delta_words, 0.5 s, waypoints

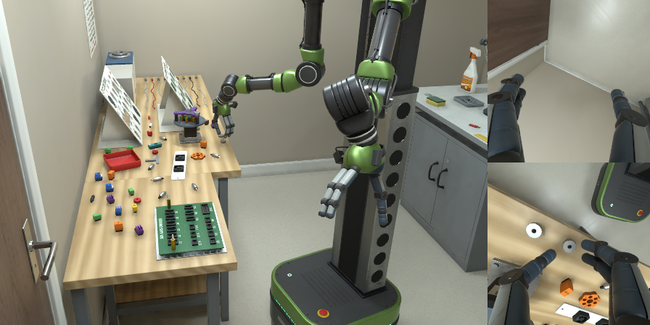R -86 807 1981, 5 100 -6, 69 -7 -72, 38, tips 0 -28 145, 12 27 146, -12 27 146. L 232 512 827, -15 88 -45, 87 33 35, 126, tips 0 75 145, 12 -74 147, -12 -74 147. Base. Camera 1654, 0 43 90, 100 -1 0

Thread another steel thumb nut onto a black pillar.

R left 1 down 29 near 3 close 1t500500500i500500500m500500500 L right 1 down 2 away 1 B500500500
